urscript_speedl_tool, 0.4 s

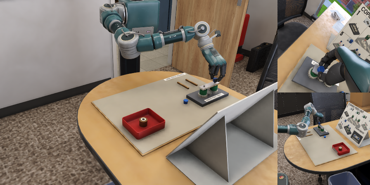R 356 467 970, 4 100 1, 56 -2 -83, 13, tips 15 32 124, 24 60 126, 6 59 125, -10 42 56, -22 42 51. Base. Camera 566, 1 49 87, 100 -1 0

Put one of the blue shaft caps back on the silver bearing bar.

speedl(in_tool([-0.002, 0.004, 0.007, 0.00, 0.00, 0.00]), a=5)
rq_move(255)
set_thumb([0.000, 0.000, 0.000])
set_index([0.000, 0.000, 0.000])
set_middle([0.000, 0.000, 0.000])
set_ring([0.000, 0.000, 0.000])
set_little([0.000, 0.000, 0.000])
set_base([0.000, 0.000, 0.000])
